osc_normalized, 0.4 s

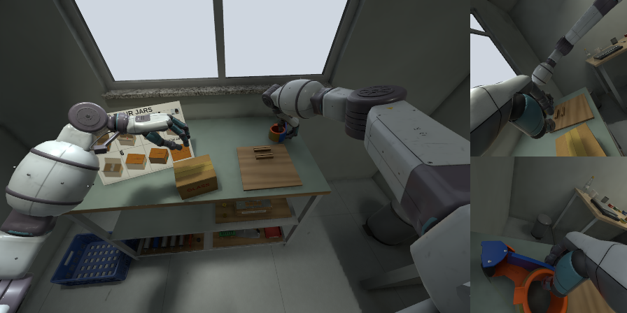R 831 -485 892, 10 3 -99, -58 -81 -8, 12, tips 21 40 153, 33 73 154, 10 72 152. L 646 53 1098, 5 -50 -86, -8 86 -50, 10, tips 21 -43 153, 30 -73 155, 6 -73 154. Base. Head -14 46. Camera 160 -21 1499, 68 -17 -72, -25 -97 0

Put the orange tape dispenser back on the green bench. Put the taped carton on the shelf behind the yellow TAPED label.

[0.000, 0.000, -0.042, 0.001, -0.004, -0.007, 1.00, -0.020, -0.170, 0.070, 0.008, 0.075, 0.028, 0.013, 0.075, 0.034, 0.000, 0.000, 0.000, 0.000, 0.000, 0.000, 0.84, 0.000, 0.000, 0.000, 0.000, 0.000, 0.000, 0.000, 0.000, 0.000, 0.000, 0.000, 0.000, 0.000, 0.000]
